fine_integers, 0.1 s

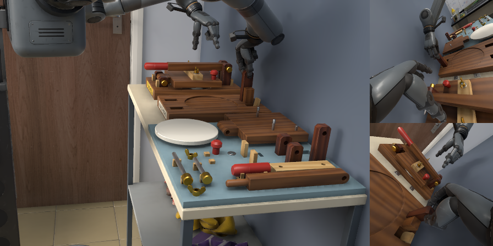R 682 -5 937, 24 -1 -97, 17 99 3, 17, tips 17 28 124, 25 62 125, 6 62 124, -14 43 57. L 652 233 979, 8 -19 -98, -39 90 -21, 71, tips 17 13 122, 29 -106 124, 6 -44 75, -13 -40 67. Base. Camera -91 -1167 1246, 41 85 -34, 91 -41 6
68218,-532,93670,2453,28929,92,1699,1709,2818,12350,2483,6173,12502,560,6160,12449,-1352,4252,5667,65190,23346,97861,-6263,30197,-3228,7119,1685,1296,12185,2902,-10565,12356,560,-4380,7490,-1307,-3990,6665,0,0,0

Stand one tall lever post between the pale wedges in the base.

68157,-470,93149,2456,28920,86,249,1888,4339,11937,2390,5336,12254,560,5438,12164,-1329,4177,5708,65176,23341,97873,-6261,30196,-3227,7136,1688,1267,12195,2915,-10574,12396,560,-4411,7497,-1306,-3990,6655,1,0,3
